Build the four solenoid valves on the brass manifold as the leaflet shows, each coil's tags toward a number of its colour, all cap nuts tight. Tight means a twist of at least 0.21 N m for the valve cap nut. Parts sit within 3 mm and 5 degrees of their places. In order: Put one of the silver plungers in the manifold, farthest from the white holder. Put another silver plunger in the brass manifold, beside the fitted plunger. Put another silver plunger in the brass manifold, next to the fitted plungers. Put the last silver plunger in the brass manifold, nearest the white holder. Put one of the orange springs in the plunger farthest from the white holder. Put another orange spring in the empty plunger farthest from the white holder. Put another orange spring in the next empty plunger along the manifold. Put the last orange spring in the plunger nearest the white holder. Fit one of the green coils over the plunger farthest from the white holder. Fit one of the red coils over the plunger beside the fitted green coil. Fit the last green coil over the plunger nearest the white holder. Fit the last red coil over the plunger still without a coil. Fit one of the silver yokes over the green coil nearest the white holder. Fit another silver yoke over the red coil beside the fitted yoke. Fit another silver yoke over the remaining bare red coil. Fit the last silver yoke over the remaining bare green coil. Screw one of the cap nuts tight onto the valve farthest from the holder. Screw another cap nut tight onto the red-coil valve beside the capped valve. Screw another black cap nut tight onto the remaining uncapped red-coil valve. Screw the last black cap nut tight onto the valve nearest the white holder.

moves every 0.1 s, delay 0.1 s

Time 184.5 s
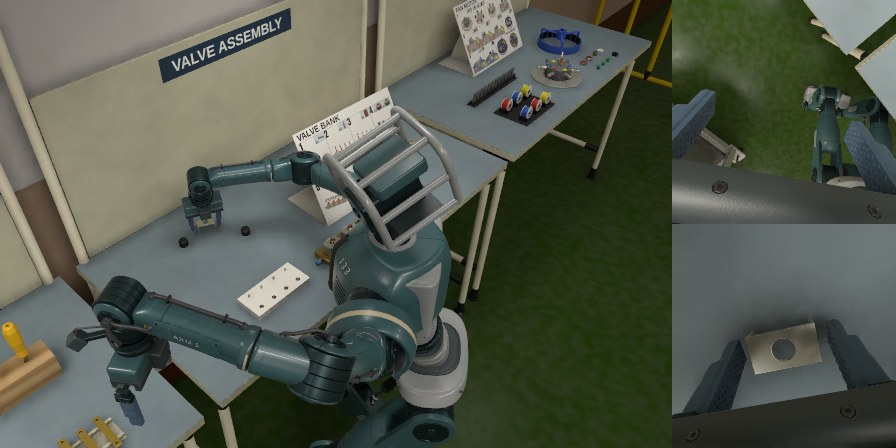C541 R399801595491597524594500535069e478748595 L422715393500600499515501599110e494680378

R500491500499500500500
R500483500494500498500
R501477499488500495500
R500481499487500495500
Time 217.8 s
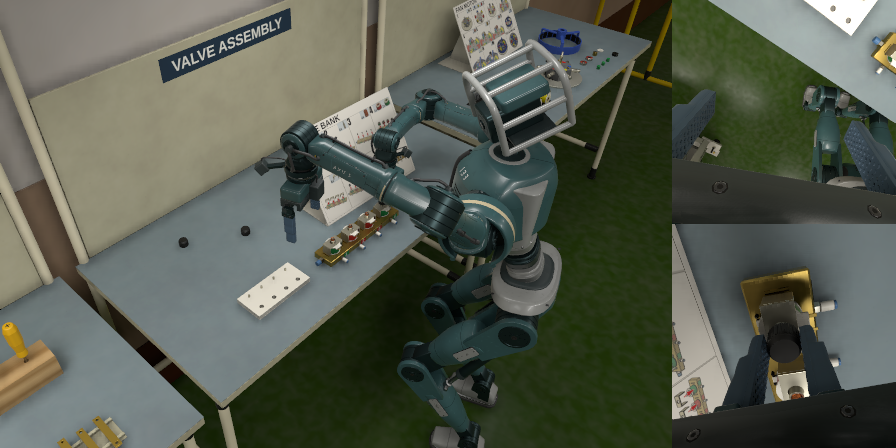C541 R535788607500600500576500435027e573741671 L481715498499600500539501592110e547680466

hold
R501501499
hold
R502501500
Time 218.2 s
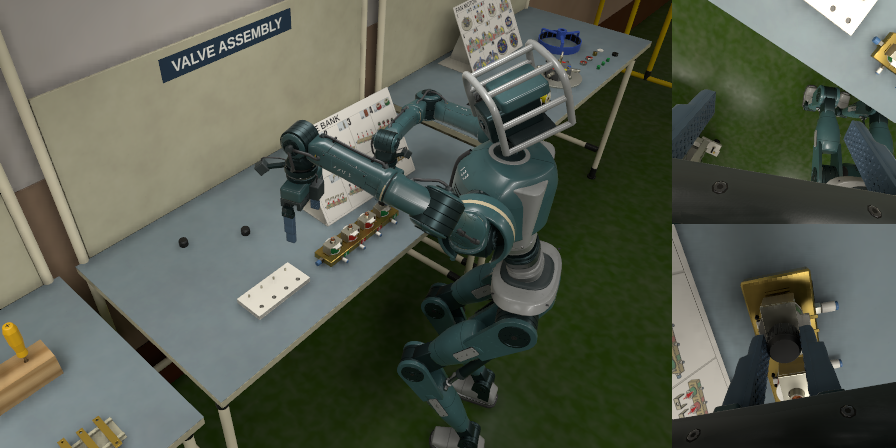C541 R535788607500600500576500435027e573741671 L481715498499600500539501592110e547680466

R501501501
R500501501
hold
R500501500
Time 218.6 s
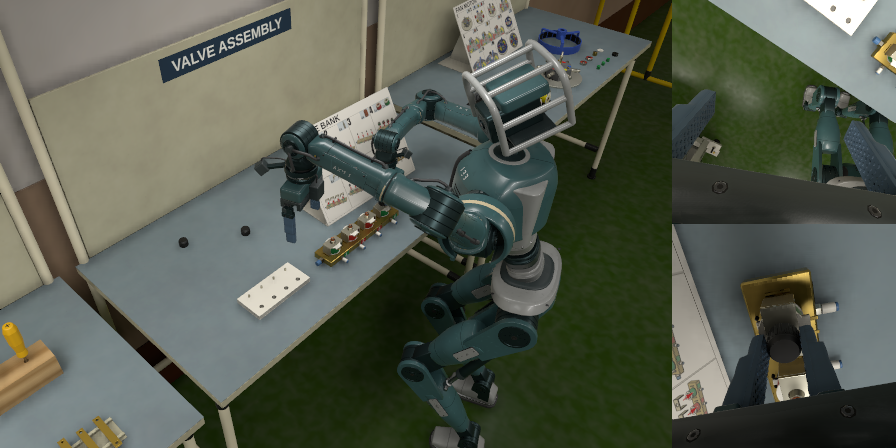C541 R535788608500600500576500435027e573741672 L481715498499600500539501592110e547680466

R500502499
hold
hold
R500502500500525500500
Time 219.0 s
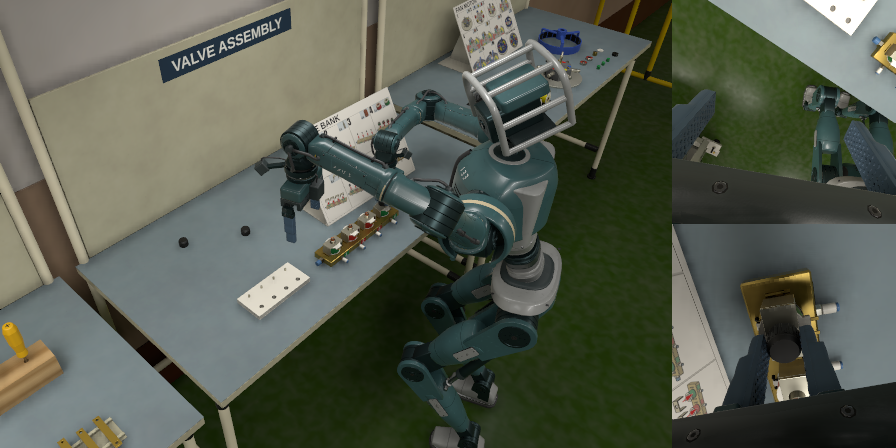C541 R535789608500600500576500435027e573742672 L481715498499600500539501592110e547680466

R500503500500550500500
R500503500500559500500
R500503499500560500500
R500502499501560500500
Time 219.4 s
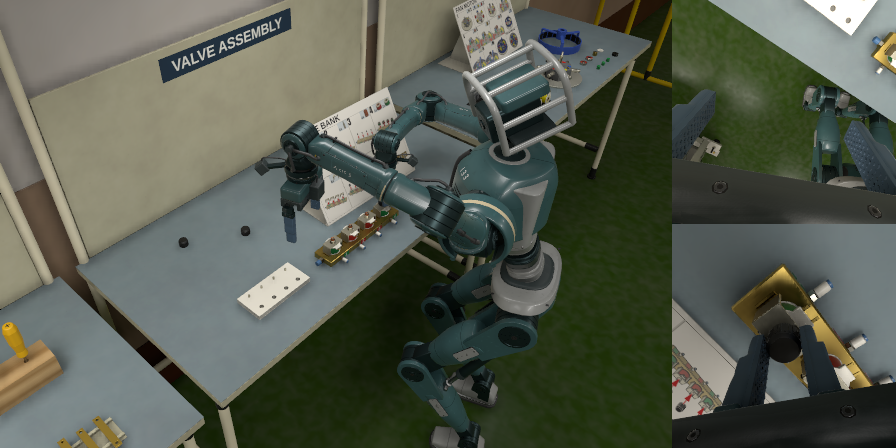C541 R535789608500600500528500404027e573743672 L481715498499600500539501592110e547680466

R500502499501561500500e499502499
R500502499500560500500
R500502499500561500500
R500502499500561500500
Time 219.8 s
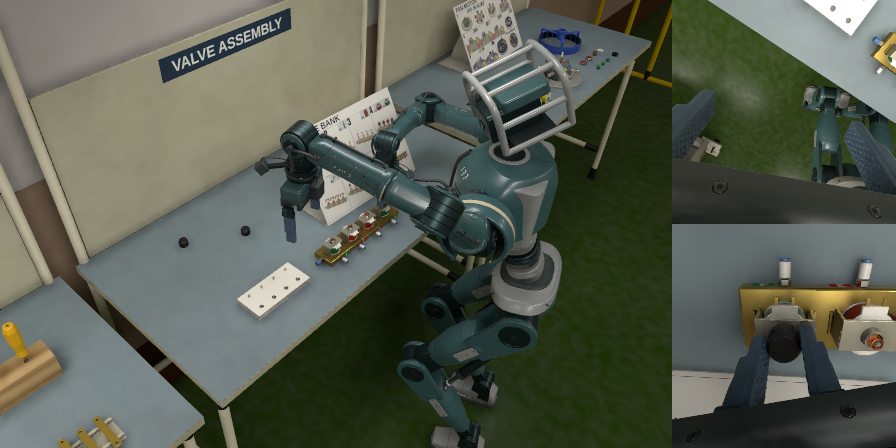C541 R535789608500600500443500418027e573744671 L481715498499600500539501592110e547680466

R499502499500560500500e500502500
R499502499500560500500
R499502499500561500500
R499502499500561500500
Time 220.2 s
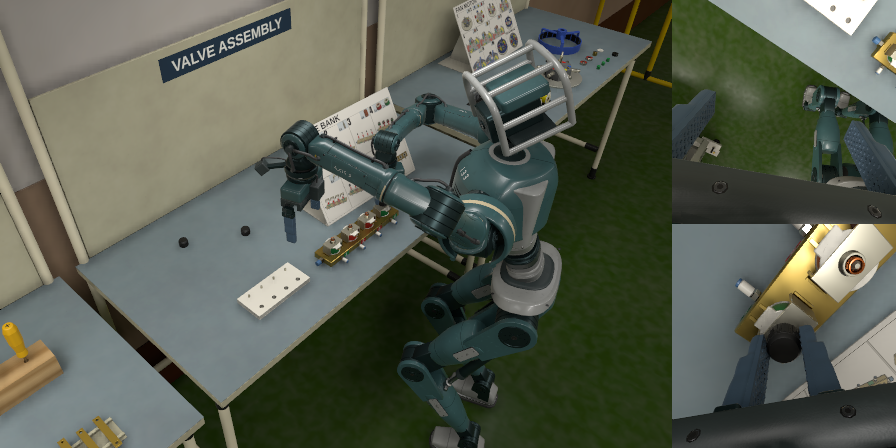C541 R535789608500600500400500505027e573745671 L481715498499600500539501592110e547680466

R500502499500560500500
R499502499500560500500
R499502499500560500500e500502500
R499502499500560500500
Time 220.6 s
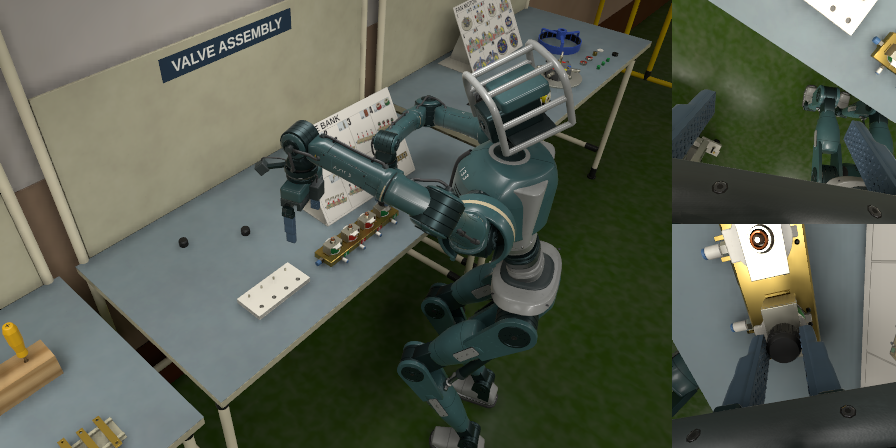C541 R535789608500600500441500581027e573747671 L481715498499600500539501592110e547680466

R500502499500561500500
R500502499500561500500e500503499
R500502499500561500500e500490502
R500502499500561500500
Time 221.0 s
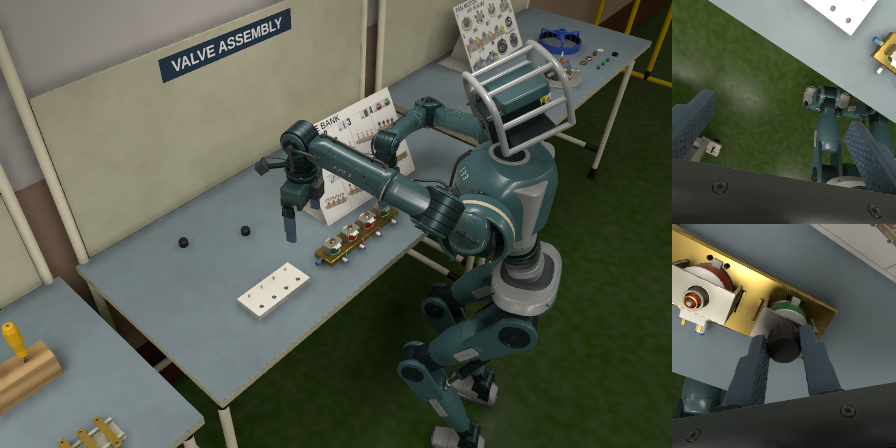C541 R535789608500600500527500596027e573746671 L481715498499600500539501592110e547680466

R500502499500560500500
R500502499500560500500
R500502499500560500500
R500501499500560500500e499502498
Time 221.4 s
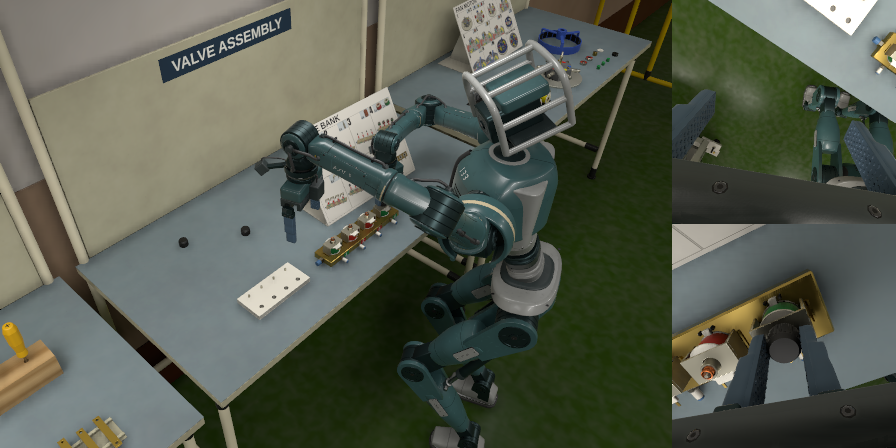C541 R535789608500600500592500538027e573747671 L481715498499600500539501592110e547680466

R500501499500552500511
R500501499500510500500
R500501500500466500500
R500500500500445500500
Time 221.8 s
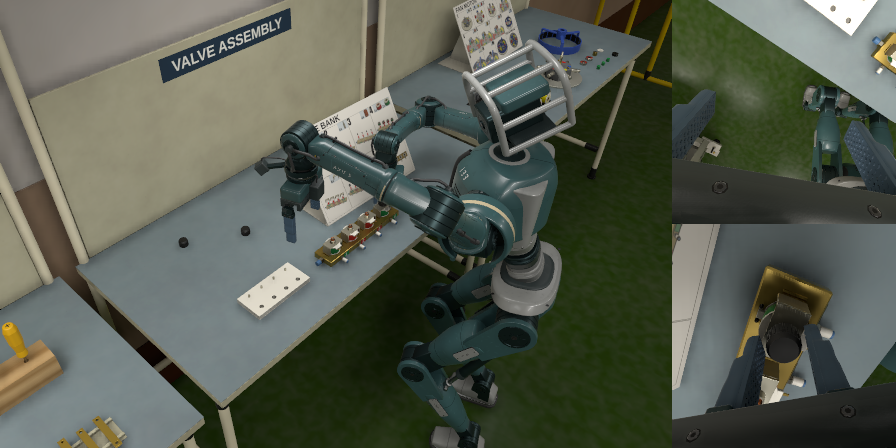C541 R535790607500600500600500501038e573747671 L481715498499600500539501592110e547680466

R500500500500441500500e499493500
R499500500500440500500
R499500500500440500500
R500500500500440499500
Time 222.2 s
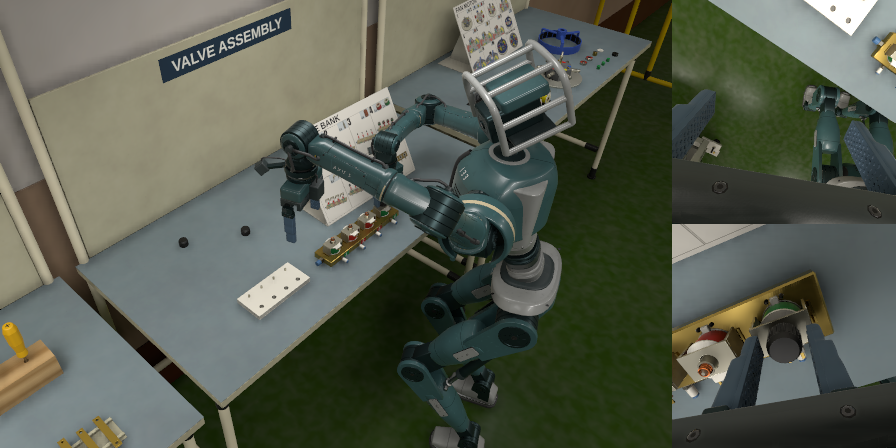C541 R535790608500600500563500578038e573745671 L481715498499600500539501592110e547680466

R500500500500440499500
R500500500499440500500
R500500500499440500500e501495502
R500500500500440500500
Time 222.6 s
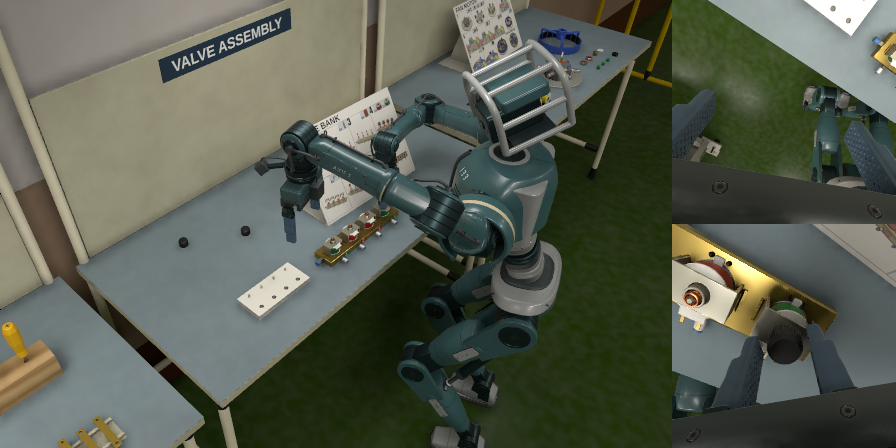C541 R535790607500600500478500598038e573744671 L481715498499600500539501592110e547680466

R500500500500440500500
R500500500499440500500
R500500500499440500500
R500500500500441500500e500494501
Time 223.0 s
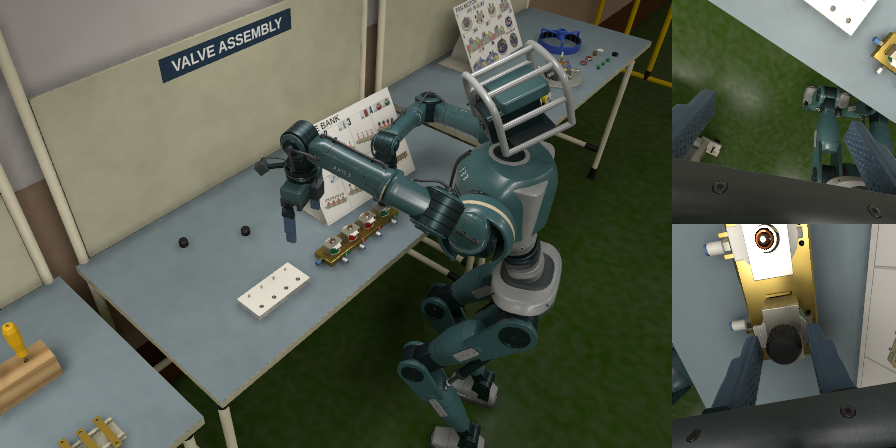C541 R535790608500600500410500544038e573743672 L481715498499600500539501592110e547680466

R500500500500440500500
R500500500500440500500
R500500500500440500500
R500500500500440500500
